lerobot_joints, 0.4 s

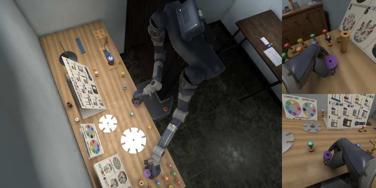R joints 58 -19 -113 90 -55 -74 98, 347 115 60, 23 35 -91, 84 -54 0, 16, tips 16 26 124, 15 69 125, 7 45 64, -10 42 57, -22 41 52. L joints 67 34 -44 56 -2 -46 75, 496 620 15, 41 -2 -91, -5 -100 0, 33, tips 15 -14 124, 15 -79 125, 6 -44 63, -10 -42 56, -22 -41 51. Torso joints 651. Base. Camera 656 430 1393, -26 -26 -93, -89 44 13
{"right_j1.pos": 57.8, "right_j2.pos": -18.7, "right_j3.pos": -112.8, "right_j4.pos": 90.1, "right_j5.pos": -54.8, "right_j6.pos": -74.0, "right_j7.pos": 98.5, "right_grip.pos": 17, "right_thumb_x.pos": 15.5, "right_thumb_y.pos": 25.7, "right_thumb_z.pos": 124.4, "right_index_x.pos": 15.2, "right_index_y.pos": 68.5, "right_index_z.pos": 125.3, "right_middle_x.pos": 6.6, "right_middle_y.pos": 44.6, "right_middle_z.pos": 64.1, "right_ring_x.pos": -10.4, "right_ring_y.pos": 41.8, "right_ring_z.pos": 57.4, "right_little_x.pos": -21.5, "right_little_y.pos": 40.9, "right_little_z.pos": 52.3, "left_j1.pos": 66.8, "left_j2.pos": 34.4, "left_j3.pos": -43.5, "left_j4.pos": 56.4, "left_j5.pos": -2.4, "left_j6.pos": -46.0, "left_j7.pos": 75.4, "left_grip.pos": 34, "left_thumb_x.pos": 14.9, "left_thumb_y.pos": -13.7, "left_thumb_z.pos": 124.0, "left_index_x.pos": 15.1, "left_index_y.pos": -79.0, "left_index_z.pos": 125.3, "left_middle_x.pos": 6.1, "left_middle_y.pos": -44.1, "left_middle_z.pos": 63.4, "left_ring_x.pos": -10.0, "left_ring_y.pos": -42.0, "left_ring_z.pos": 56.1, "left_little_x.pos": -21.6, "left_little_y.pos": -41.0, "left_little_z.pos": 51.0, "t1.pos": 650.9, "forward.pos": 0.0, "left.pos": 0.0, "turn_left.pos": 0.0}

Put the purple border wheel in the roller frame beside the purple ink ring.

{"right_j1.pos": 50.9, "right_j2.pos": -25.3, "right_j3.pos": -99.9, "right_j4.pos": 91.0, "right_j5.pos": -60.3, "right_j6.pos": -68.4, "right_j7.pos": 94.1, "right_grip.pos": 1, "right_thumb_x.pos": 14.5, "right_thumb_y.pos": 31.7, "right_thumb_z.pos": 123.4, "right_index_x.pos": 15.9, "right_index_y.pos": 62.1, "right_index_z.pos": 124.1, "right_middle_x.pos": 6.6, "right_middle_y.pos": 44.6, "right_middle_z.pos": 64.1, "right_ring_x.pos": -10.6, "right_ring_y.pos": 42.1, "right_ring_z.pos": 57.1, "right_little_x.pos": -21.0, "right_little_y.pos": 40.8, "right_little_z.pos": 52.2, "left_j1.pos": 67.0, "left_j2.pos": 34.4, "left_j3.pos": -43.5, "left_j4.pos": 57.4, "left_j5.pos": -2.2, "left_j6.pos": -46.9, "left_j7.pos": 75.2, "left_grip.pos": 18, "left_thumb_x.pos": 15.7, "left_thumb_y.pos": -23.3, "left_thumb_z.pos": 123.1, "left_index_x.pos": 16.1, "left_index_y.pos": -70.6, "left_index_z.pos": 124.6, "left_middle_x.pos": 6.1, "left_middle_y.pos": -44.6, "left_middle_z.pos": 63.1, "left_ring_x.pos": -10.0, "left_ring_y.pos": -43.0, "left_ring_z.pos": 55.8, "left_little_x.pos": -21.0, "left_little_y.pos": -40.5, "left_little_z.pos": 51.2, "t1.pos": 650.8, "forward.pos": 0.0, "left.pos": 0.0, "turn_left.pos": 0.0}
